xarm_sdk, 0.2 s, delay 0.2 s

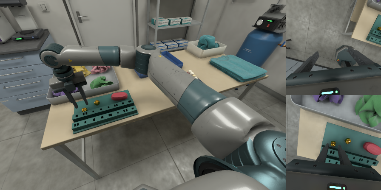R 627 62 71, 0 0 -100, 2 -100 0, 39. L 441 422 264, 0 0 -100, 33 -94 0, 128. Base. Head -28 44. Camera 128 -36 517, 64 -34 -69, -46 -89 0
right.set_servo_cartesian([627.1, 61.5, 71.2, -179.9, 0.1, 1.2])
right.set_gripper_position(258)
left.set_servo_cartesian([440.5, 422.1, 263.9, -179.9, 0.2, 19.4])
left.set_gripper_position(850)
base.move(0.0, 0.0, 0.0)
head.move(-27.6, 43.8)

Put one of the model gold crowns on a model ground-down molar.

right.set_servo_cartesian([627.6, 62.6, 63.3, -179.8, 0.0, 1.2])
left.set_servo_cartesian([440.5, 422.5, 263.7, -179.9, 0.2, 19.4])
head.move(-27.5, 43.7)
